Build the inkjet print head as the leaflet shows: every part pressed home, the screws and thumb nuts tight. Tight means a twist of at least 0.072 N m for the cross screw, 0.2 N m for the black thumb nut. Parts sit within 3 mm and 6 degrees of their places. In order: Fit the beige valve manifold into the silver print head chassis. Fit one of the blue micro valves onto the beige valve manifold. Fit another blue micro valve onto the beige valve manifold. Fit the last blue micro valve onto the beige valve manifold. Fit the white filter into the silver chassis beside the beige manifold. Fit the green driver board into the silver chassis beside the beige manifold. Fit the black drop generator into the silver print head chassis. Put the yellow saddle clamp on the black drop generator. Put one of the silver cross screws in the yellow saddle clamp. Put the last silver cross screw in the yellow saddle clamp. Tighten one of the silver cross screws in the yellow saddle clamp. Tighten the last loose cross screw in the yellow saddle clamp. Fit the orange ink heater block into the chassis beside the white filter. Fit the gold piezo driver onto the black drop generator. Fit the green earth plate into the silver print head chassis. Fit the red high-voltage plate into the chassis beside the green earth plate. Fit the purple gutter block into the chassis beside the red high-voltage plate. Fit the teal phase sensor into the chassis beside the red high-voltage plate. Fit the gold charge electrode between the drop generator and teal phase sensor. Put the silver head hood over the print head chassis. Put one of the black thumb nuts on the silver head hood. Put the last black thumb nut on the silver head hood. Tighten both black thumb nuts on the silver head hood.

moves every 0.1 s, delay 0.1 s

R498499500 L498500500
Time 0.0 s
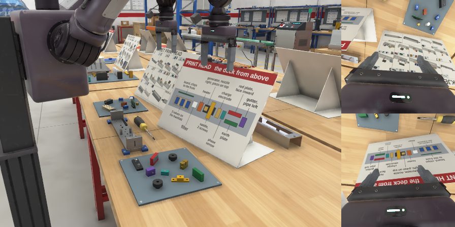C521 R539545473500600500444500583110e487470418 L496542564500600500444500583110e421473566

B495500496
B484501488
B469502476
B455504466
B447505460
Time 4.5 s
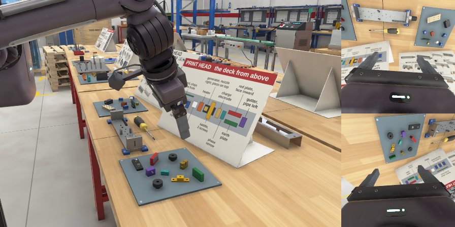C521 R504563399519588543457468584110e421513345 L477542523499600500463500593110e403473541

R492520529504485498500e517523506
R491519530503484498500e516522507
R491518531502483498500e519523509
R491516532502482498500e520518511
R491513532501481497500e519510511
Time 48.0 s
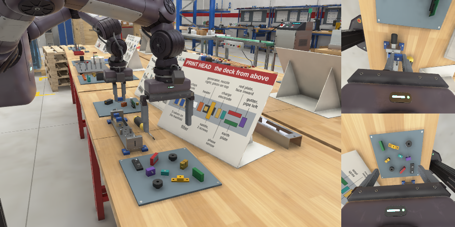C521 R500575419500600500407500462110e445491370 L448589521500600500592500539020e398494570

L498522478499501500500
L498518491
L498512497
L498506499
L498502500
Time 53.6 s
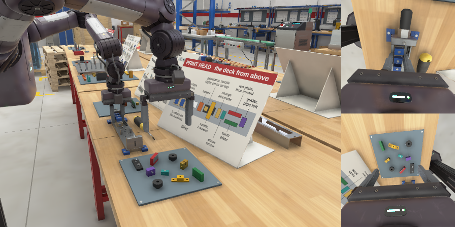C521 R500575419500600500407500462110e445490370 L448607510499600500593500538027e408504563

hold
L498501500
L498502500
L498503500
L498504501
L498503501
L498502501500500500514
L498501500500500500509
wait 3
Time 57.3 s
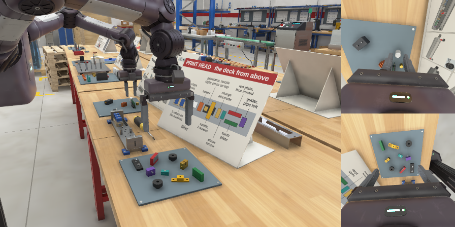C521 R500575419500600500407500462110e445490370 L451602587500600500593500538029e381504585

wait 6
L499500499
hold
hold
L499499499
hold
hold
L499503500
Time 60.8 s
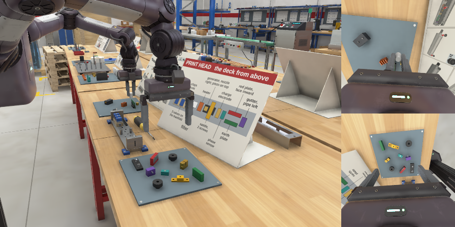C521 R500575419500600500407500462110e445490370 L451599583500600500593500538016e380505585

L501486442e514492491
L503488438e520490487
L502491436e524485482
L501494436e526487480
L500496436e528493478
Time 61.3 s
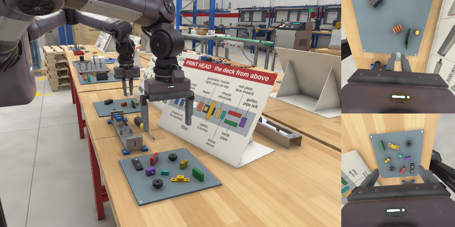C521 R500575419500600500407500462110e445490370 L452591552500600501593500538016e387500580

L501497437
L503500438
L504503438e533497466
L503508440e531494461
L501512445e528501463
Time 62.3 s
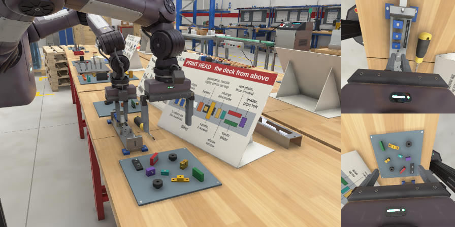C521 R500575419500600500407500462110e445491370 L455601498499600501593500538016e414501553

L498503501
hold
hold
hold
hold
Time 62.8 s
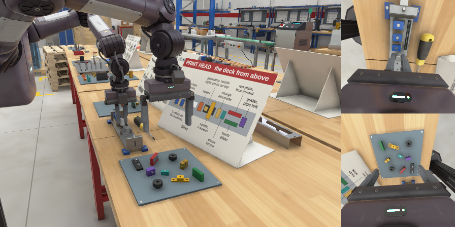C521 R500575419500600500407500462110e445491370 L454603498500600500593500538016e415502553

hold
hold
L499499501
hold
L498500502
L498500501
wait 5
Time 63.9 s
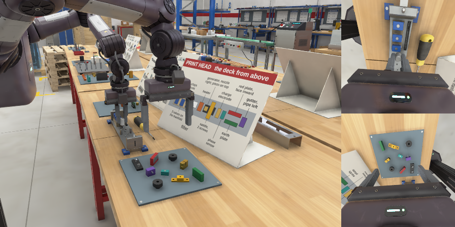C521 R500575419500600500407500462110e445491370 L454603499500600500593500538016e414502553

L499501501
L499504501
L498504501
L498503501
L498502501
L498503501
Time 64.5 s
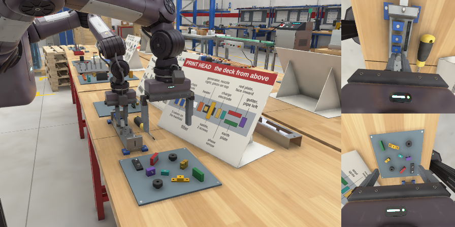C521 R500575419500600500407500462110e445491370 L454605499500600500593500538016e415503553

L498504501
L498504500
L498503500
L498503500
L498502500
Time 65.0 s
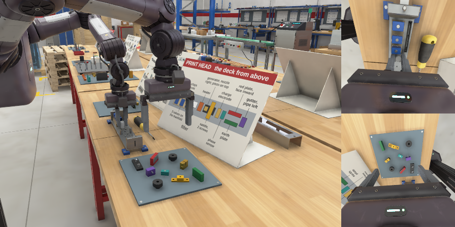C521 R500575419500600500407500462110e445491370 L454606499500600500593500538016e415504553

L498500501
hold
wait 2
L498500501500500500514
L498500501500500500510
hold
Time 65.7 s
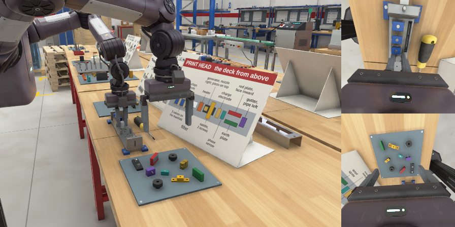C521 R500575419500600500407500462110e445491370 L454606499500600500593500538016e415504553

hold
hold
L499499500
hold
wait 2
L499492500
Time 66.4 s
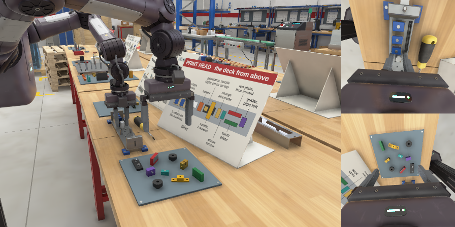C521 R500575419500600500407500462110e445491370 L454606499500600500593500538026e415504553

L499485501
L498479504
L498476510500500500486e492485505
L499477526e485483514
L500480542
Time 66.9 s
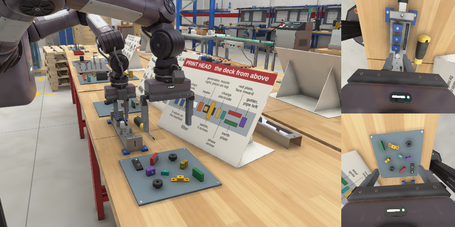C521 R500575419500600500407500462110e445490370 L454598501500600500593500538026e412499555

L500485553
L500489557
L500493558
L500496558e477498520
L500500558e479499517
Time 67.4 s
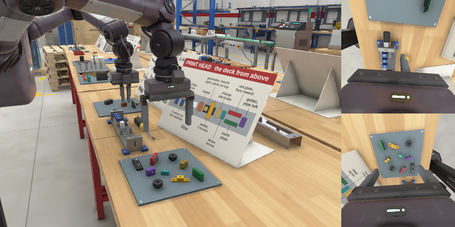C521 R500575419500600500407500462110e445490370 L455591528500600500593500538012e398495570

L500503557e482502515
L500507556e486505512
L501510552
L500512542
L499512529
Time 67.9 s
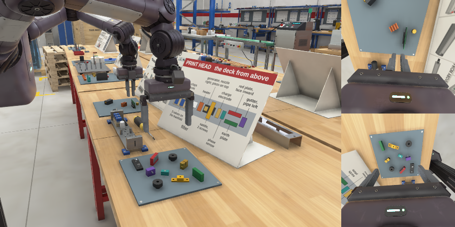C521 R500575419500600500407500462110e445491370 L455593559500600500593500538012e388497578

L499511516e500512505
L500508507e503513503
L500506503
L500504500
L499502499500501499500
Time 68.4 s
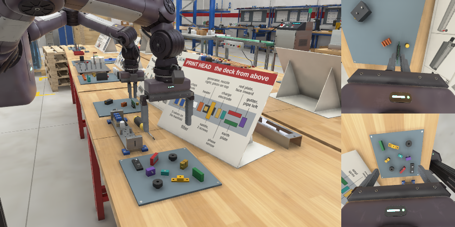C521 R500575419500600500407500462110e445491370 L456599568500600500593500538012e387502581

hold
L498499500500500500500
hold
L499500500
hold
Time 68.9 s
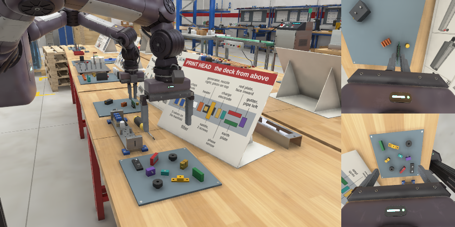C521 R500575419500600500407500462110e445491370 L456600568500600500593500537012e387502581

hold
hold
hold
L499499499
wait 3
L498503500
L498507500
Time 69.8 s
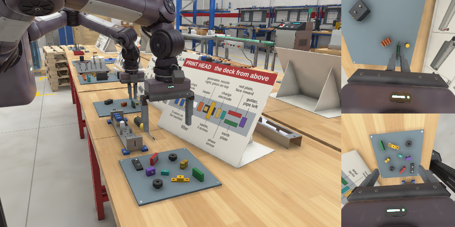C521 R500575419500600500407500462110e445491370 L456600567500600500593500537012e388502581

L498510500
L498511499
L499509499
L500504500
L499501500
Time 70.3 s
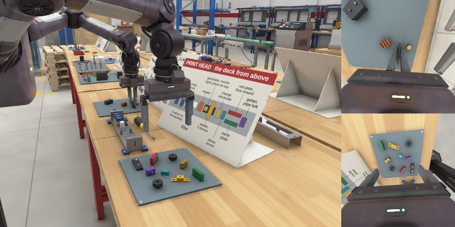C521 R500575419500600500407500462110e445491370 L456605567500600500593500537012e389505581

L498500500
L498500500500500500488
hold
hold
hold
hold
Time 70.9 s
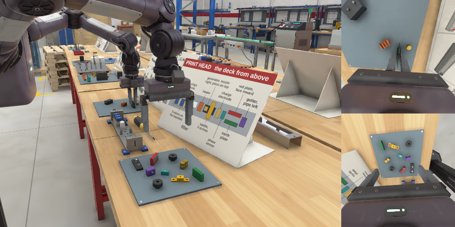C521 R500575419500600500407500462110e445491370 L456605567500600500593500537012e389505581

hold
hold
hold
L498493500
L498485499
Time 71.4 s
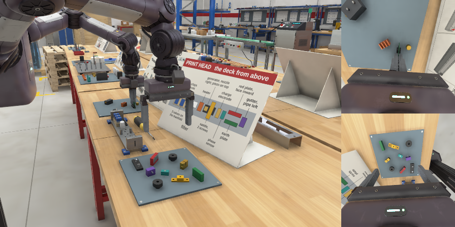C521 R500575419500600500407500462110e445491370 L456605567500600500593500537000e389505581

L498477490
L498473479
L498475463
L497479451e512488488
L497485444e518489484
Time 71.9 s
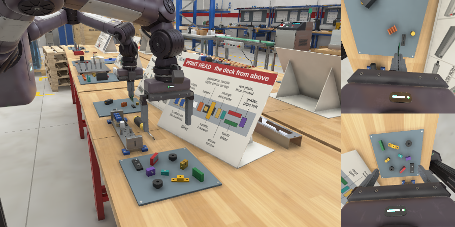C521 R500575419500600500407500462110e445491370 L455593555500600500593500537000e388500580

L497490440e522493482
L495496439
L495500441
L496506447
L497512455499501500500
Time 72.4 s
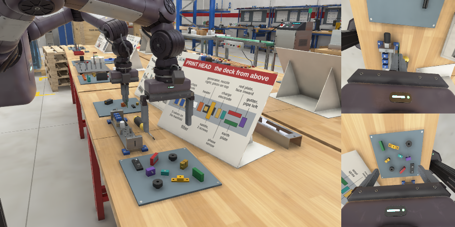C521 R500575419500600500407500462110e445490370 L454590523500600501593500537000e399497570

L497518472
L498522489e511510491
L499518498
L500510501
L499505501
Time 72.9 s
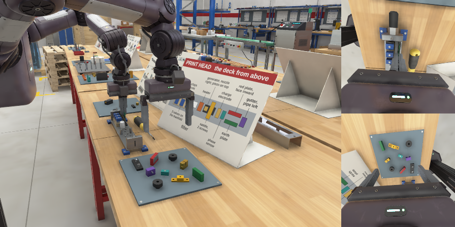C521 R500575419500600500407500462110e445491370 L454600512500600500593500536000e407501563

L499503500
hold
hold
hold
hold
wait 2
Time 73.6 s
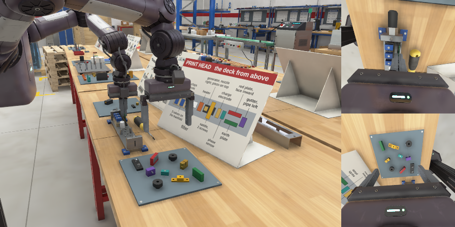C521 R500575419500600500407500462110e445491370 L454601512500600500593500536000e408503563

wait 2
L499501500
L499503501
L499503501
L499503501
L499503501
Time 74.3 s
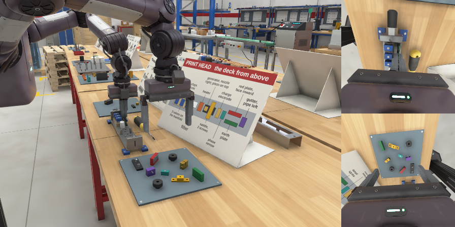C521 R500575419500600500407500462110e445491370 L454602512500600500593500536000e408503563

L499503501
L499504501
L499504500
L499504500
L499504500
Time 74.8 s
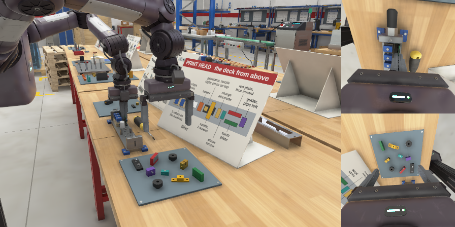C521 R500575419500600500407500462110e445491370 L454604512500600500593500536000e409504563

L499502500
L499501500
L499500500
hold
hold
L499500500500500500514
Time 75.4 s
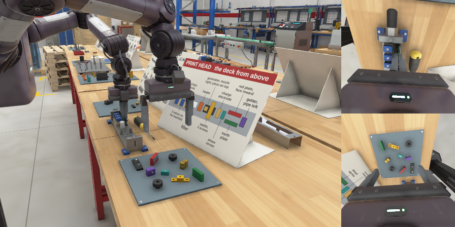C521 R500575419500600500407500462110e445491370 L454604512500600500593500536000e409504563

L499500500500500500508
hold
hold
hold
hold
hold
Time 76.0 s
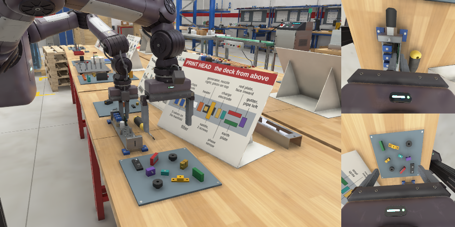C521 R500575419500600500407500462110e445491370 L454604512499600500593500536006e409504563

hold
hold
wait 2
L498493501
L498486501
L497479503500501499500
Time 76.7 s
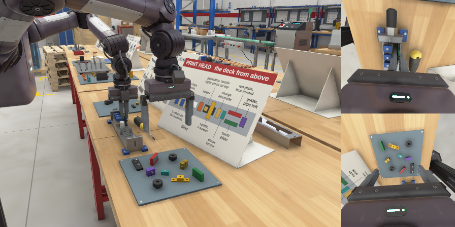C521 R500575419500600500407500462110e445491370 L454603512499600500593500536006e409504563

L495475508500503499527
L489477522500509500500e482484513
L484482537500515500500
L479488547500517500500
L478493550500517500500
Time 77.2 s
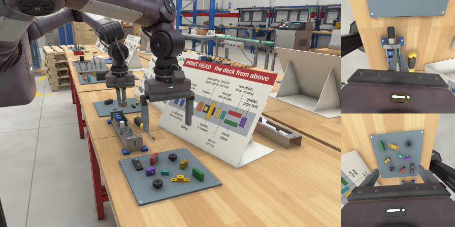C521 R500575419500600500407500462110e445490370 L450592521500600500597500524006e399497570

L477498551500517500500e463498524
L477501551500517501500e463500521
L477502552500516501500e463504519
L476503552501516500500e461507518
L477505552501516499500e463508515
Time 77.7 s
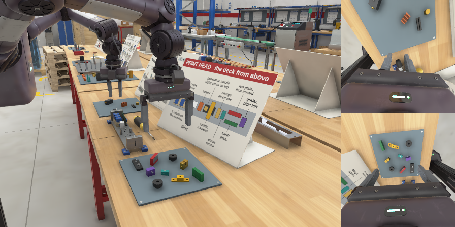C521 R500575419500600500407500462110e445491370 L438591549500600500600500492033e377497584

L478507551500516500500
L479509548500517500500
L480512544501516500500
L485513534501514500500
L489513523501511500500e492512503
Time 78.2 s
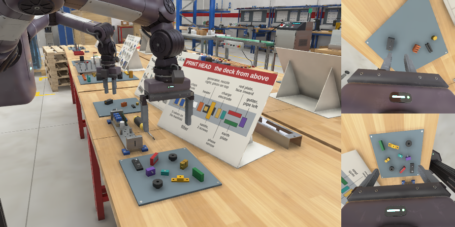C521 R500575419500600500407500462110e445490370 L427595576500600500593499463033e358503591

L494511513501507500500e498509502
L497508506e502505501
L499505502500501500500
L499503500
hold
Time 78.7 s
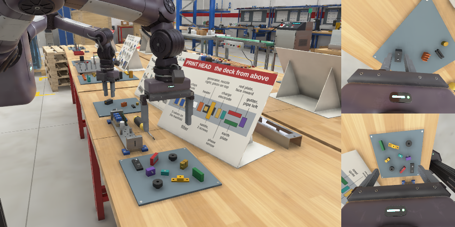C521 R500575419500600500407500462110e445490370 L424601584500600500588500452033e355507592

hold
hold
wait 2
L499503500
L499507500e503505501
L499508499e504507501
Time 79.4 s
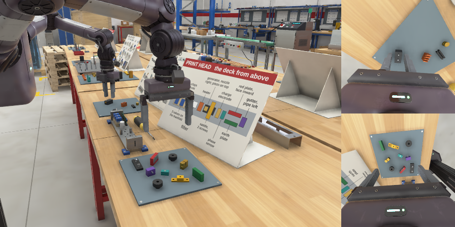C521 R500575419500600500407500462110e445490370 L424603584500600500588500452033e355507592

L500508499e505507501
L500508499
L499508499
L499506500
L499503500
